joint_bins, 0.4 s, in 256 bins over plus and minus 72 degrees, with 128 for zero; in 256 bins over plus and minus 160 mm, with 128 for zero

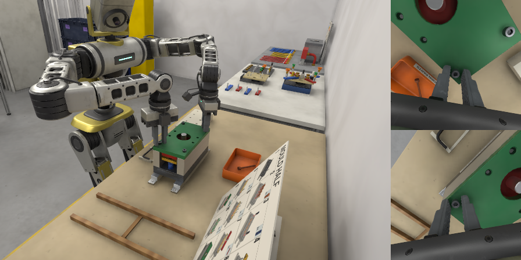R joints 88 48 -86 112 -90 93 -87, 405 -176 994, 0 0 -100, 48 88 0, 20. L joints 100 9 -104 75 -77 81 102, 488 6 993, 0 0 -100, -63 78 0, 20. Torso joints 440. Base. Camera 832 -778 1436, -39 79 -47, 88 47 6

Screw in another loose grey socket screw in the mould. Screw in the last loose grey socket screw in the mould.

130 128 127 128 129 128 40 0 132 127 123 128 133 125 215 0 126 128 128 128
